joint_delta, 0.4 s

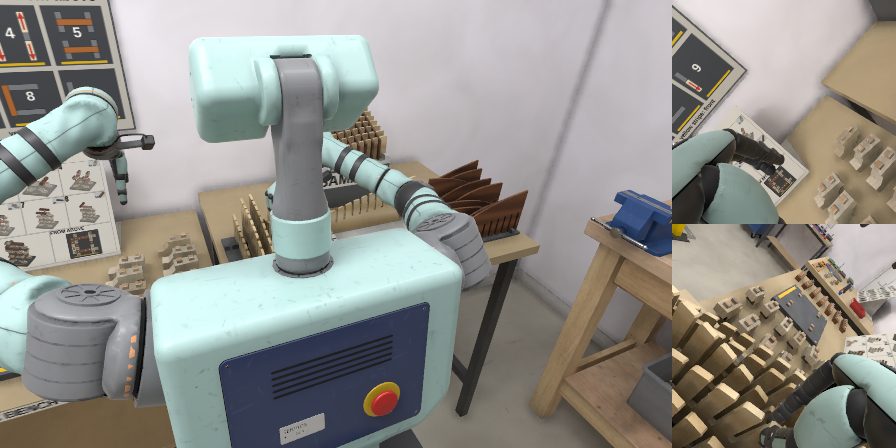R joints 71 43 -41 72 128 -98 -23, 573 -129 114, 0 0 -100, 0 100 0, 0, tips 13 32 104, 14 46 106, 5 37 56. L joints 82 65 -43 110 105 -113 94, 537 203 263, 0 0 -100, -100 0 0, 81, tips 13 10 103, 18 -89 104, 3 -89 105. Torso joints 230. Base. Camera -317 132 658, 77 -36 -52, -40 -92 4

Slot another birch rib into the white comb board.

R511506500502512491511500t501510496i501490496m500500498
